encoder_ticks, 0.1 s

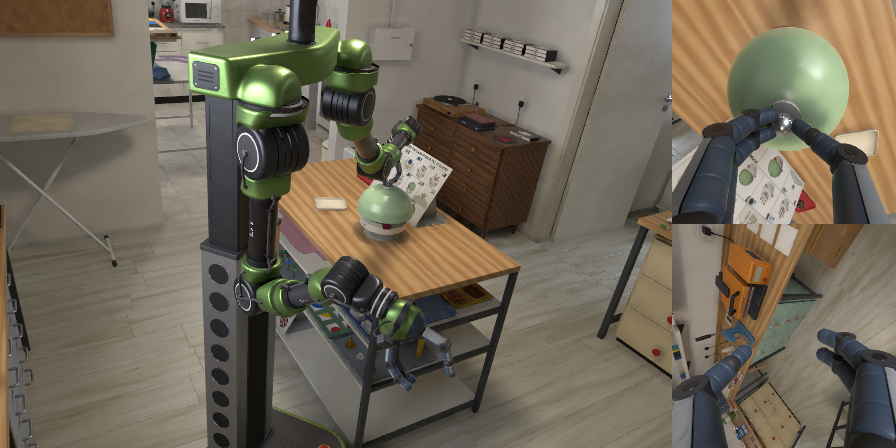R joints 27 -10 140 26 -55 154, 503 -363 384, 61 -12 -78, -79 0 -62, 72, tips 0 -45 145, 12 44 147, -12 44 147. L joints 86 39 64 -37 -110 -86, 70 818 246, 7 1 -100, -98 -20 -7, 14, tips 0 16 145, 12 -15 146, -12 -15 146. Torso joints 777. Base. Camera 578 -1159 1093, -30 83 -47, 92 38 9
2356,1932,3643,2345,1420,3801,72,0,-45,145,12,44,147,-12,44,147,3025,2494,2779,1625,797,1075,14,0,16,145,12,-15,146,-12,-15,146,777,0,0,2048

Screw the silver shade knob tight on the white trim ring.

2357,1932,3642,2346,1420,3800,72,0,-45,145,12,44,147,-12,44,147,3025,2441,2873,1649,942,803,0,0,2,138,12,-6,142,-12,-3,141,777,0,0,2048
